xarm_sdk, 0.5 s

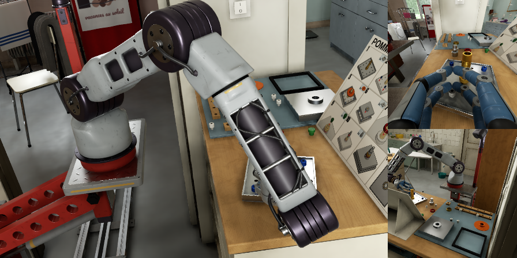R 698 -239 62, -1 95 -31, 100 1 0, 0, tips 18 -7 147, 18 9 147, -18 7 147, -18 -9 147. Base. Camera 519 -952 600, 2 87 -48, 99 -8 -11
arm.set_servo_cartesian([697.6, -238.8, 62.0, 179.9, -72.0, 90.4])
arm.set_gripper_position(0)
arm.move_thumb(18.3, -6.5, 146.9)
arm.move_index(18.4, 9.1, 146.6)
arm.move_middle(-18.4, 6.8, 147.2)
arm.move_ring(-18.4, -8.7, 146.7)
base.move(0.0, 0.0, 0.0)

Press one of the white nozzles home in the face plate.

arm.set_servo_cartesian([697.0, -241.6, 48.5, 179.9, -72.0, 90.4])
arm.move_thumb(18.3, -0.5, 145.2)
arm.move_index(18.4, 2.0, 144.2)
arm.move_middle(-18.4, -1.6, 144.1)
arm.move_ring(-18.4, -1.3, 144.3)
base.move(0.0, 0.1, 0.0)
